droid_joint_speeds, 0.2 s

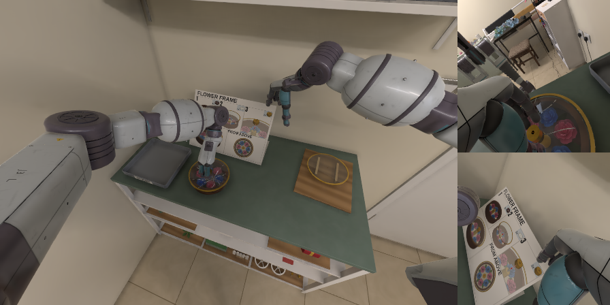R joints 74 62 -61 111 60 -68 36, 694 -297 313, 0 0 -100, 98 19 0, 83, tips 21 -14 152, 22 125 154, 8 54 93. L joints 87 11 -103 65 106 -100 -145, 635 0 67, 1 -1 -100, 94 -34 1, 35, tips 21 -30 153, 34 -86 154, 9 -85 155. Torso joints 554. Base. Head -9 48. Camera 126 -13 733, 67 -11 -74, -16 -99 0

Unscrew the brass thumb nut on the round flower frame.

[0.00, 0.00, 0.00, 0.00, 0.00, 0.00, 0.00, 0.30, 0.000, 0.000, 0.000, 0.000, 0.000, 0.000, 0.000, 0.000, 0.000, 0.00, -0.01, 0.00, 0.00, -0.04, -0.03, -0.09, 0.71, 0.000, 0.000, 0.000, 0.000, 0.000, 0.000, 0.000, 0.000, 0.000, 0.000, 0.000, 0.000, 0.00, 0.00, 0.00]
